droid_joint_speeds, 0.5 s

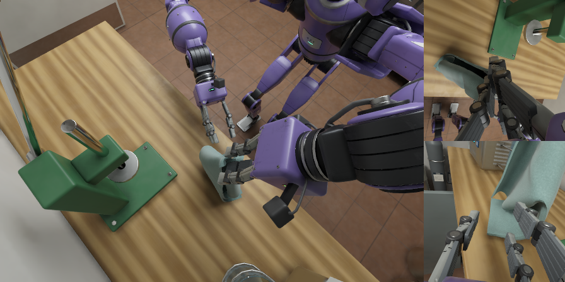R joints 88 72 -55 118 -98 21 1, 621 45 989, 39 85 -34, 91 -42 0, 50. L joints 154 67 -103 60 -46 81 55, 740 153 1214, 25 -43 -87, 43 -75 50, 0. Torso joints 337. Camera 855 180 1605, -29 -21 -93, -71 70 7

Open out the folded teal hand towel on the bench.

[0.00, 0.00, 0.00, 0.00, 0.00, 0.00, 0.00, 0.61, 0.00, 0.00, 0.00, 0.00, 0.00, 0.00, 0.00, 0.96, 0.000]
